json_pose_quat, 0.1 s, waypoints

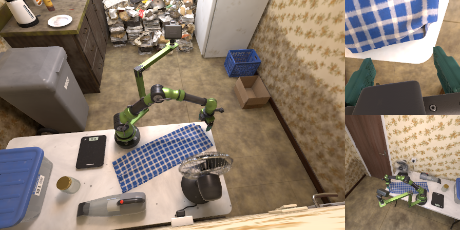R 373 368 855, 0 0 -100, -89 46 0, 88. Camera 534 -223 1819, -32 44 -84, 78 62 3
{"arm": {"position": [0.373, 0.368, 0.855], "rotation": [0.001, -0.518, 0.855, 0.000], "gripper": 0.088}}

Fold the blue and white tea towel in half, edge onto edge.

{"arm": {"position": [0.327, 0.398, 0.821], "rotation": [0.001, -0.472, 0.881, 0.001], "gripper": 0.057}}
